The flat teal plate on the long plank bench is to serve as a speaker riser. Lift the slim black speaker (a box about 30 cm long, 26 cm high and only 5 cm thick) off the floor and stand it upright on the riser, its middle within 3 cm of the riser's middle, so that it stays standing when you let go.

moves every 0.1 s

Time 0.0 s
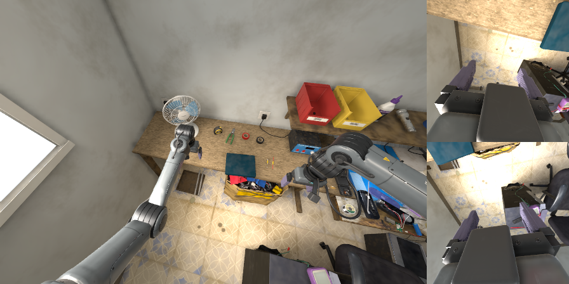C556 R586656295500600500598500481094e623574235 L467686349500600500598500481094e445640262

hold
B500497499
B500491496
B500482491
B499473486
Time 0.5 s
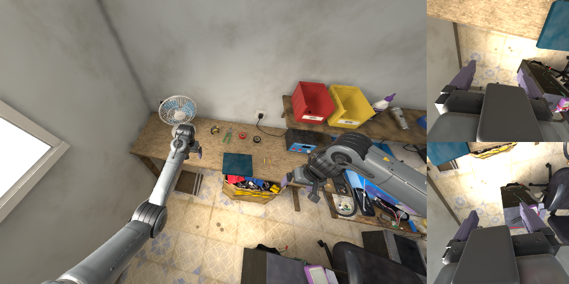C556 R586656295500600500598500481094e622574236 L466686349500600500598500481094e443640262

B499464482
B498456479
B498449476
B498443473
B498439470
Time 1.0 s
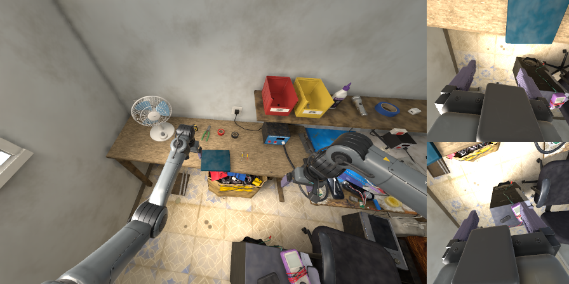C556 R586656295500600500598500481094e619574237 L467686349500600500598500481094e441640262

B497436468
B497433467
B497432467
B497432467
B497433467
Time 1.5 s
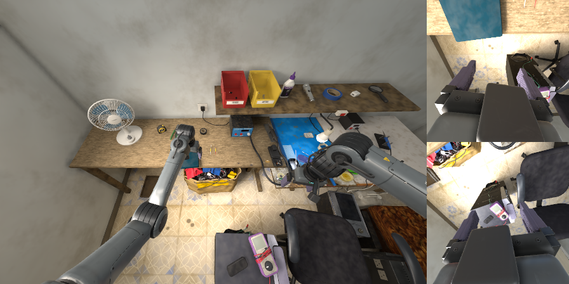C556 R586656295500600500598500481094e619574237 L467686349500600500598500481094e440640262

B497435468
B497439470
B498443473
B498449475
B498456478
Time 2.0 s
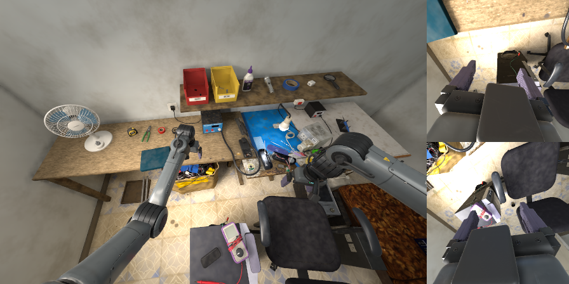C556 R586656295500600500598500481094e620574236 L467686349500600500598500481094e442640262

B499464482
B500473487
B500481491
B500490495
B501496497
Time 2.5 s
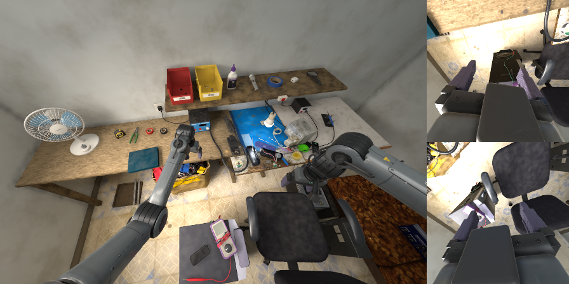C556 R586656295500600500598500481094e623574235 L467686349500600500598500481094e445640262

B504497495
B510492489
B516486481
B521481475
B525477470
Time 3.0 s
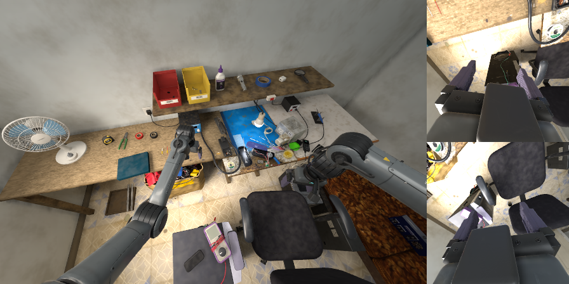C556 R586656295500600500598500481094e621574235 L467686349500600500598500481094e443640260

B529473464
B534470459
B538466454
B541462450
B543459447
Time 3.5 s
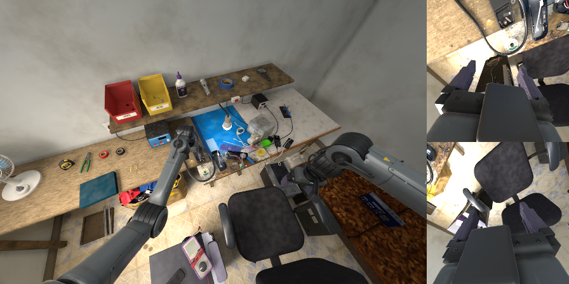C556 R586656295500600500598500481094e620574235 L467686349500600500598500481094e441640259

B546457443
B548455440
B550453438
B551452437
B551451436
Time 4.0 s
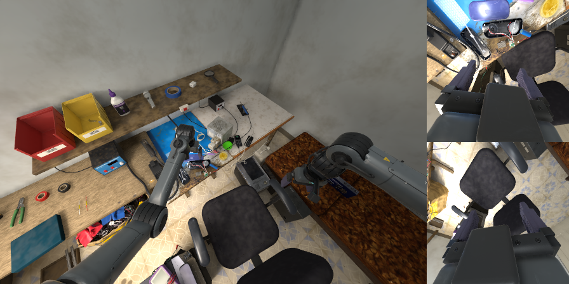C556 R586656295500600500598500481094e619574235 L467686349500600500598500481094e440640258

B551451436
B552451436
B551452437
B550453438
B548455440
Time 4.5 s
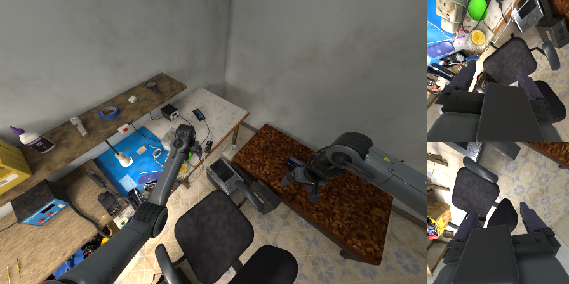C556 R586656295500600500598500481094e619574235 L467686349500600500598500481094e440640258

B546457443
B543460447
B540463450
B537466454
B533470459
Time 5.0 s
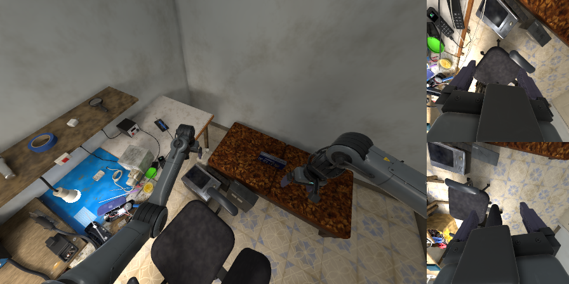C556 R586656295500600500598500481094e621574235 L467686349500600500598500481094e442640259

B529474465
B525478470
B520482476
B515487482
B510492488
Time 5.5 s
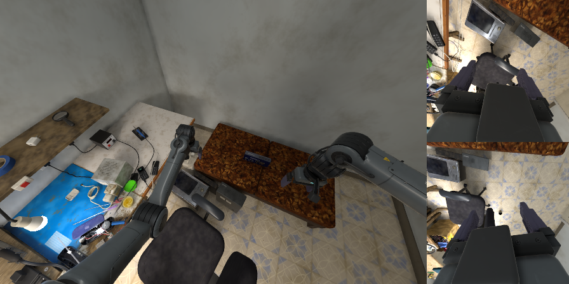C556 R586656295500600500598500481094e622574235 L467686349500600500598500481094e444640261

B505496494
B503499498
B507500499
B514500499
B520500498
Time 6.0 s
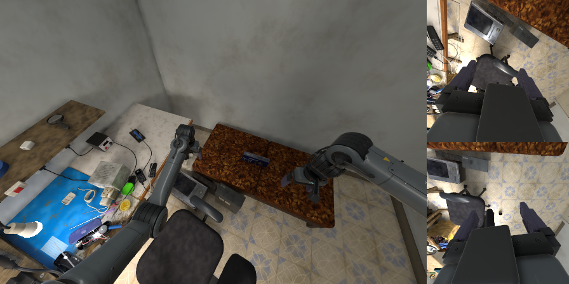C556 R586656295500600500598500481094e623574234 L467686349500600500598500481094e445640261

B527500497
B533500495
B538500495
B543501494
B548501494
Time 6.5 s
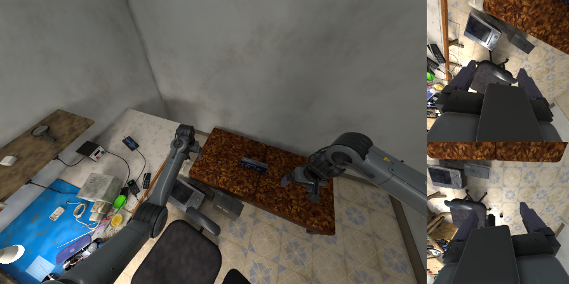C556 R586656295500600500598500481094e623574233 L467686349500600500598500481094e444640259

B553500493
B558500493
B561500492
B564500492
B567500491
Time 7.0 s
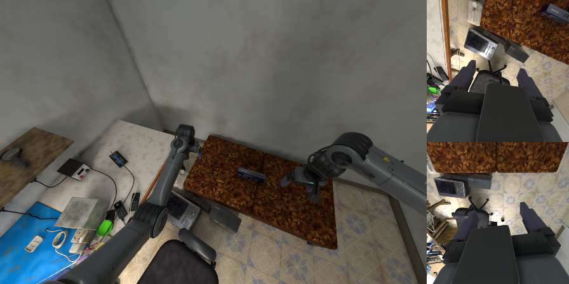C556 R586656295500600500598500481094e622574231 L467686349500600500598500481094e444640258

B569500491
B570500491
B571501491
B573501490
B573500490
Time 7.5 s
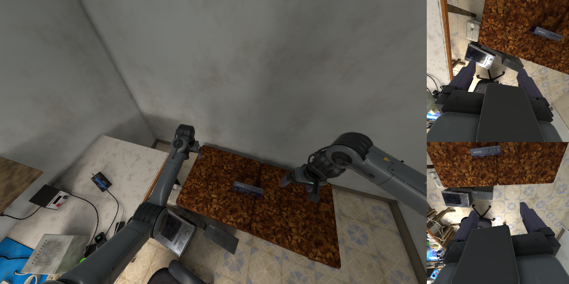C556 R586656295500600500598500481094e622574231 L467686349500600500598500481094e444640257

B571500491
B570500491
B568500491
B566500492
B563500492
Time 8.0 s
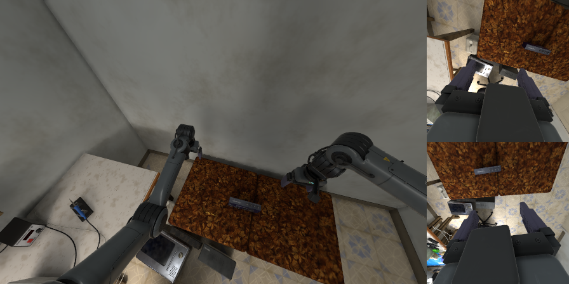C556 R586656295500600500598500481094e622574232 L467686349500600500598500481094e444640258

B560501492
B556501493
B551500494
B546500494
B541500494
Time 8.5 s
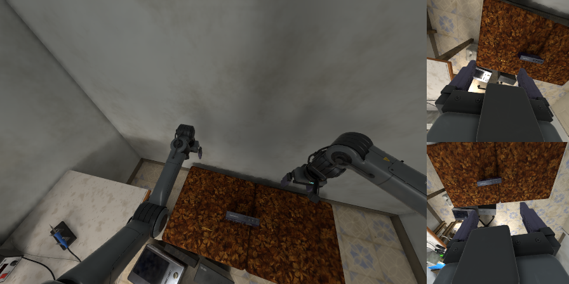C556 R586656295500600500598500481094e623574233 L467686349500600500598500481094e444640259

B536500495
B530500496
B524500497
B518500498
B511501499
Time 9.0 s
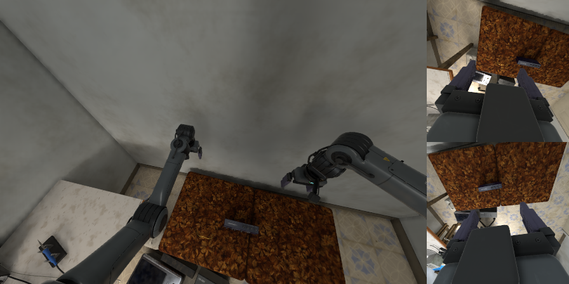C556 R586656295500600500598500481094e623574234 L467686349500600500598500481094e445640261

B505501499
hold
hold
hold
hold
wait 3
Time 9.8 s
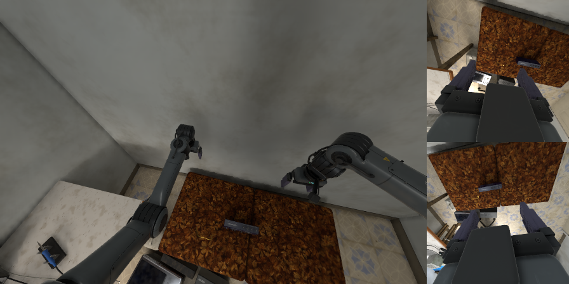C556 R586656295500600500598500481094e623574235 L467686349500600500598500481094e445640262

hold
L497505489500497500466
L493511476500493500500e497516477
L489518463500490500500e495523465
L486521456500488500500
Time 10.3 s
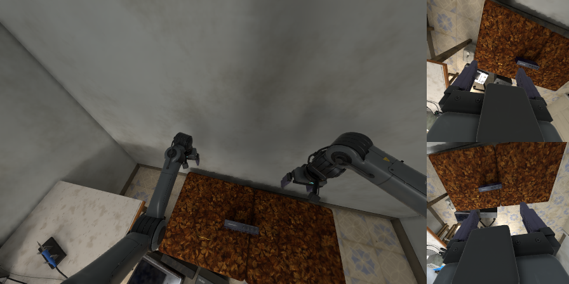C556 R586656295500600500598500481094e623574235 L463692338500600501600500492080e443646252

L485524451499487500500
L485523451499487500500
L486522452500487500500
L486523452500487500500
L486523452500487500500
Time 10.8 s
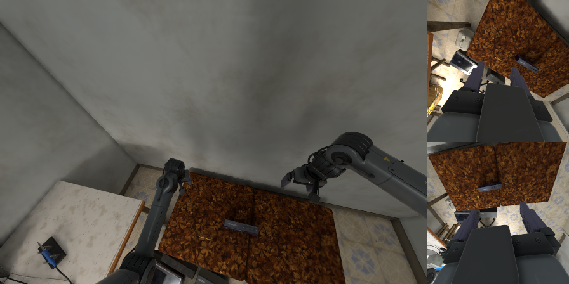C556 R586656295500600500598500481094e623574235 L455704311500600500599500517060e437657225

L486523453500487500500
L486523452499487500500
L486523452499487500500
L486523452500487500500
L485523452500487500500
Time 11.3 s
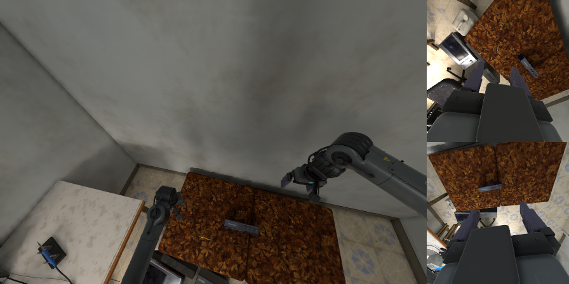C556 R586656295500600500598500481094e623574235 L447717284500600500591500541060e430657198

L485522452500487500500
L486522452500487500500
L486523452500487500500
L486523452500486500500
L486522452500486500500
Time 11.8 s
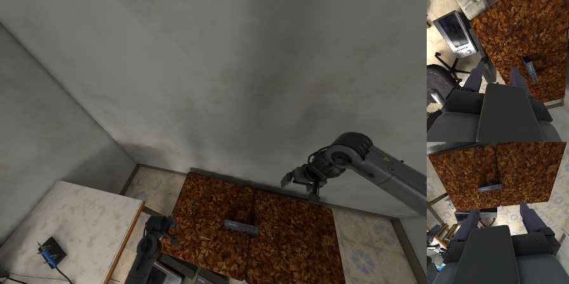C556 R586656295500600500598500481094e623574235 L440729258500600500577500563060e428650174

L486522452500487500500e502480465
L486523452500487501500e503480468
L484523452500487501500e512480471
L486522452500487500500e517480474
L486522452500487500500e507481477
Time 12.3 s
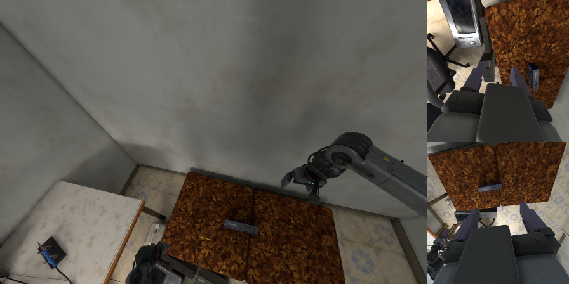C556 R586656295500600500598500481094e623574235 L432742231500600500559500581060e433638156

L485522452500487500500e495483481
L486522453500487500500e493484484
L488519459500489500500e500488488
L491516466500491500500e506491491
L493511475500493500500
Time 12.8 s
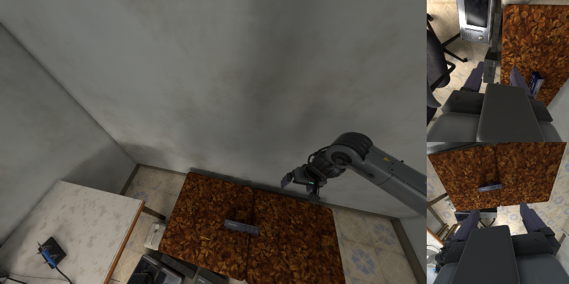C556 R586656295500600500598500481094e623574235 L425752209500600500541500591060e433631148

L495508483500495500500
L497504492
hold
L500500500
L500500500
hold
R500502500 L500502500
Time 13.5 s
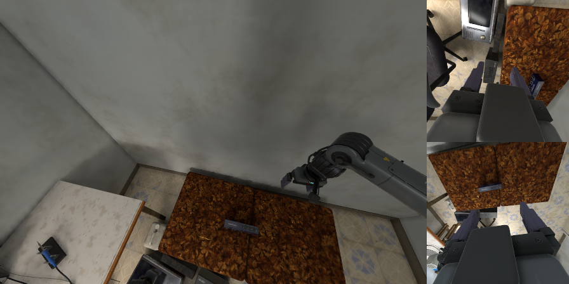C556 R586656295500600500598500481094e623574235 L424754206500600500538500592060e434630147

R500505500e500505500 L500505500e500505500
R500508500e500509500 L500508500e500509499
R500511500e500512500 L500511500e500512499
R500514500e500514500 L500514500e500514500
R500518500e500518500 L500518500e500518500
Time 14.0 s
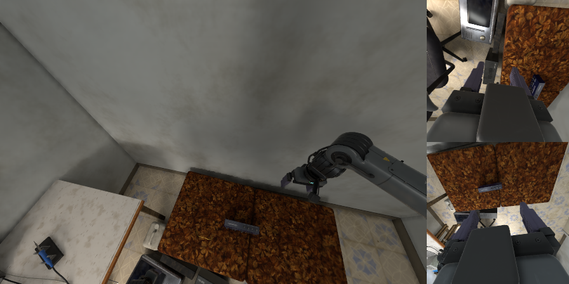C556 R586657295500600500598500481094e623574235 L424754206500600500538500592060e434630147

R500521500e500521500 L500521500e500521500
R500523500e500523500 L500523500e500523501
R500525500e500523500 L500525500e500523502
R500524500e500522500 L500524500e500523502
R500522500e500521500 L500522500e500522501
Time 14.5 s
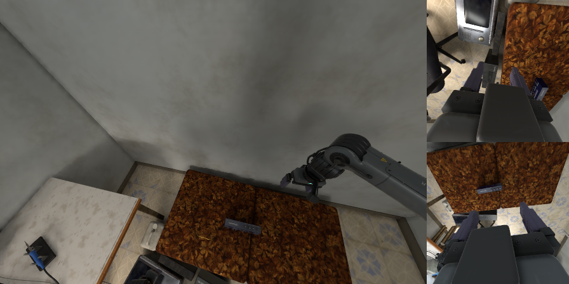C556 R586658295500600500598500481094e623575235 L424755206500600500538500592060e434631148

R500521500e500521500 L500520500e500521500
R500522500e500521500 L500522500e499521501
R500520500e500520500 L500520500e500520500
R500520500e500520500 L500520500e500520500
R500519500e500520500 L500519500e500520499
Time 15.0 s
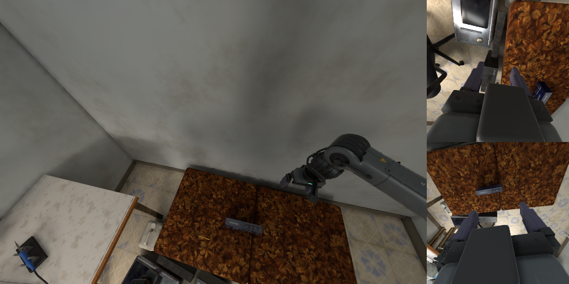C556 R586658295500600500598500481094e623575235 L424755206500600500538500592060e434631148

R500520500e500521500 L500520500e500521500
R500519500e500520500 L500520500e500520500
R500519500e500519500 L500519500e500520500
R500521500e500520500 L500521500e500520500
R500521500e500521500 L500521499e500520500
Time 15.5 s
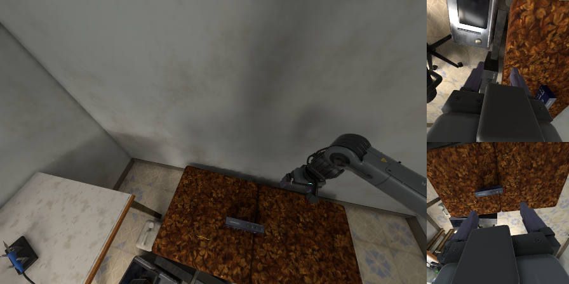C556 R586658295500600500598500481094e623575235 L424755206500600500538500592060e434631148

R500520500e500520500 L500520500e500520500
R500519501e500520500 L500519500e500520499
R500521500e500521500 L500521500e500521500
R500521500e500521500 L500521500e500521500
R500521500e500521500 L500521500e500521501
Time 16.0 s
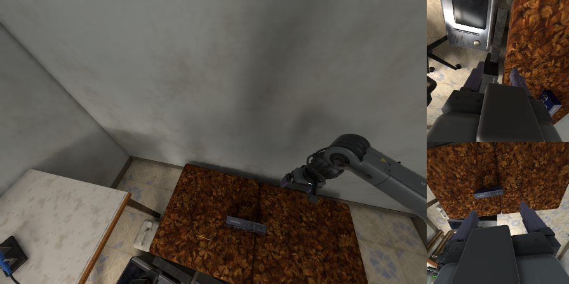C556 R586658295500600500598500481094e623575235 L424755206500600500538500592060e434631148

R500519500e500520500 L500519500e500519499
R500520500e500520500 L500519500e500520500
R500520500e500520500 L500520500e500520500
R500521500e500520500 L500521500e500521501
R500519500e500520500 L500520500e500520500
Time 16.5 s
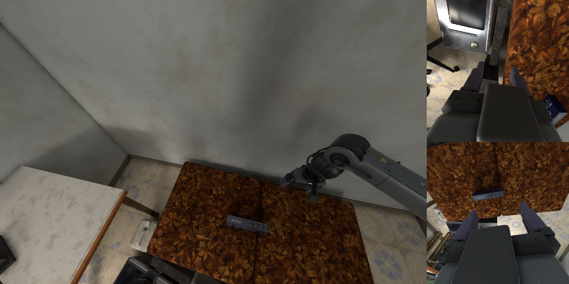C556 R586658295500600500598500481094e623575235 L424755206500600500538500592060e434631148

R500520500e500520500 L500520500e500520500
R500519500e500519500 L500519500e500520499
R500521500e500521500 L500520500e500521500
R500521500e500521500 L500521500e500521500
R500521500e500521500 L500521500e500521500
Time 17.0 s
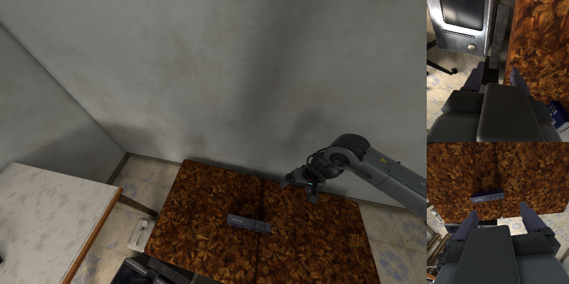C556 R586658295500600500598500481094e623575235 L424755206500600500538500592060e434631148

R500520500e500521500 L500521500e500521500
R500521500e500521500 L500520500e500521500
R500521500e500520500 L500520500e500521500
R500521500e500521500 L500521500e500521500
R500521500e500521500 L500522500e500521500
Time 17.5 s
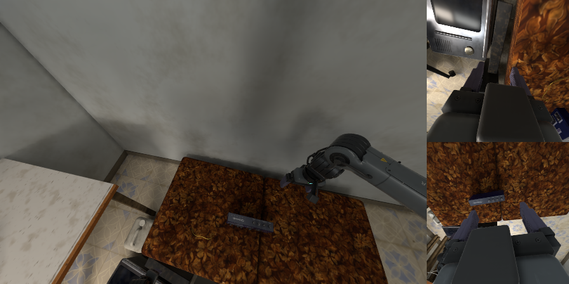C556 R586658295500600500598500481094e623574235 L424755206500600500538500592060e434631148

R500520500e500521500 L500520500e500520500
R500517500e500519500 L500517500e501518499
R500514500e500517500 L500514500e501516497
R500510500e500513500 L500511500e500513498
R500507500 L500507500e500508499
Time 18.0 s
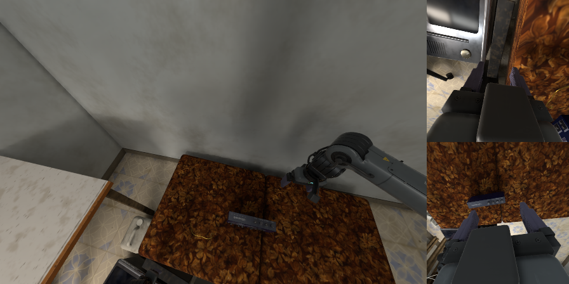C556 R586656295500600500598500481094e623574235 L424753206500600500538500592060e434630147

R500504500
hold
L500501500
hold
hold
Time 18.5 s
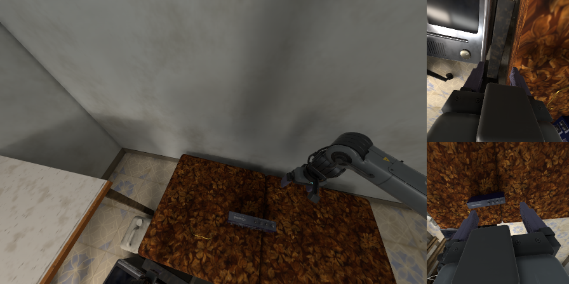C556 R586656295500600500598500481094e623574235 L424754206500600500538500592060e434630147

L501501500
L504506498
L508512495
L510519495500501499500
L508524495
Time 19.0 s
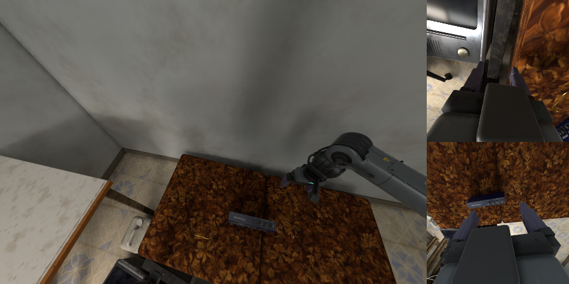C556 R586656295500600500598500481094e623574235 L427760204501600500539500592060e435632149

L503527498500501500500
L501528499
L500528500
L500528500
L500527500
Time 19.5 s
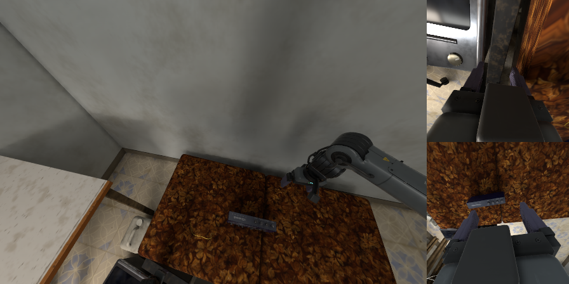C556 R586656295500600500598500481094e623574235 L428776203500600500539500592060e434640159

L500527500
L500525500
L500522500
L500517500
L500512500
